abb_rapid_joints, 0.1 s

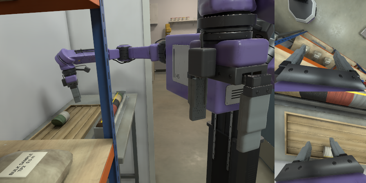R joints 85 65 96 85 -44 -121 66, 514 -394 115, -15 6 -99, 7 100 5, 62. L joints 135 97 77 126 -1 -164 107, 329 401 270, 0 0 -100, 0 100 0, 94. Torso joints 759. Base. Camera 527 618 403, -30 -91 -27, -94 33 -5
T_ROB_R: MoveAbsJ [85.3,64.6,95.6,84.9,-44.1,-121.2,66.0], vmax, fine, tool0;
T_ROB_R: g_MoveTo 61.7;
T_ROB_L: MoveAbsJ [134.7,97.1,76.8,126.0,-0.7,-163.7,107.3], vmax, fine, tool0;
T_ROB_L: g_MoveTo 94.0;
Set_torso [758.9];
Set_base [0.0,0.0,0.0];

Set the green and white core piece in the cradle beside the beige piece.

T_ROB_R: MoveAbsJ [84.3,58.5,96.9,78.0,-45.2,-121.7,53.7], vmax, fine, tool0;
Set_base [-0.1,0.0,0.0];
